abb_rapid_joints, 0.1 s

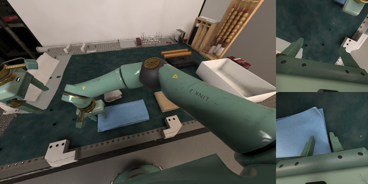R joints 99 -19 -111 65 -111 91 55, 433 134 818, 0 -10 -99, -3 99 -10, 44. L joints 109 67 -89 113 130 -108 -1, 476 313 987, 10 -9 -99, -99 -15 -9, 104. Torso joints 259. Base. Camera 175 -17 1289, 63 -15 -76, -22 -97 0
T_ROB_R: MoveAbsJ [98.9,-19.1,-110.9,65.3,-111.1,91.5,55.2], vmax, fine, tool0;
T_ROB_R: g_MoveTo 43.7;
T_ROB_L: MoveAbsJ [108.9,67.1,-88.8,113.0,129.9,-107.7,-1.0], vmax, fine, tool0;
T_ROB_L: g_MoveTo 103.9;
Set_torso [259.0];
Set_base [0.0,0.0,0.0];

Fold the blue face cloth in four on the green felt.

T_ROB_R: MoveAbsJ [98.8,-18.5,-110.7,66.2,-111.3,90.8,55.8], vmax, fine, tool0;
T_ROB_R: g_MoveTo 34.9;
T_ROB_L: MoveAbsJ [108.9,67.0,-88.8,112.9,129.9,-107.7,-1.1], vmax, fine, tool0;
